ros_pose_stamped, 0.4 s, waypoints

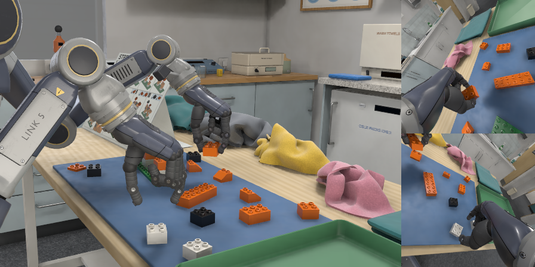R 333 -208 84, 0 0 -100, 93 -36 0, 27, tips 15 18 124, 15 76 125, 6 44 75, -10 40 66, -22 39 60. L 560 -7 94, 2 -1 -100, -71 70 -2, 16, tips 15 -25 124, 15 -67 126, 6 -45 62, -10 -42 56, -22 -42 51. Base. Camera 44 -829 338, 50 84 -22, 86 -51 2
right_pose: {position: {x: 0.3325, y: -0.2083, z: 0.0840}, orientation: {x: -0.825, y: -0.565, z: 0.000, w: 0.002}}
right_gripper: {position: 0.0272}
right_thumb: {thumb_x: 0.0152, thumb_y: 0.0176, thumb_z: 0.1243}
right_index: {index_x: 0.0153, index_y: 0.0762, index_z: 0.1251}
right_middle: {middle_x: 0.0062, middle_y: 0.0435, middle_z: 0.0746}
right_ring: {ring_x: -0.0099, ring_y: 0.0402, ring_z: 0.0664}
right_little: {little_x: -0.0217, little_y: 0.0391, little_z: 0.0600}
left_pose: {position: {x: 0.5605, y: -0.0073, z: 0.0942}, orientation: {x: -0.387, y: 0.922, z: -0.006, w: 0.006}}
left_gripper: {position: 0.0161}
left_thumb: {thumb_x: 0.0148, thumb_y: -0.0247, thumb_z: 0.1244}
left_index: {index_x: 0.0148, index_y: -0.0667, index_z: 0.1255}
left_middle: {middle_x: 0.0063, middle_y: -0.0450, middle_z: 0.0622}
left_ring: {ring_x: -0.0099, ring_y: -0.0422, ring_z: 0.0561}
left_little: {little_x: -0.0218, little_y: -0.0417, little_z: 0.0512}
base: {forward: 0.0000, left: 0.0000, turn_left: 0.000}

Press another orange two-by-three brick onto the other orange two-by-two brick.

right_pose: {position: {x: 0.3327, y: -0.2082, z: 0.0839}, orientation: {x: -0.825, y: -0.565, z: 0.000, w: 0.002}}
right_gripper: {position: 0.0276}
right_thumb: {thumb_x: 0.0148, thumb_y: 0.0168, thumb_z: 0.1243}
right_index: {index_x: 0.0153, index_y: 0.0763, index_z: 0.1251}
right_middle: {middle_x: 0.0061, middle_y: 0.0435, middle_z: 0.0750}
right_ring: {ring_x: -0.0106, ring_y: 0.0403, ring_z: 0.0659}
right_little: {little_x: -0.0214, little_y: 0.0384, little_z: 0.0600}
left_pose: {position: {x: 0.5181, y: 0.0337, z: 0.0931}, orientation: {x: -0.533, y: 0.846, z: -0.003, w: 0.001}}
left_gripper: {position: 0.0006}
left_thumb: {thumb_x: 0.0158, thumb_y: -0.0340, thumb_z: 0.1225}
left_index: {index_x: 0.0160, index_y: -0.0566, index_z: 0.1229}
left_middle: {middle_x: 0.0063, middle_y: -0.0450, middle_z: 0.0621}
left_ring: {ring_x: -0.0100, ring_y: -0.0425, ring_z: 0.0561}
left_little: {little_x: -0.0214, little_y: -0.0417, little_z: 0.0511}
base: {forward: -0.0002, left: 0.0001, turn_left: 0.000}
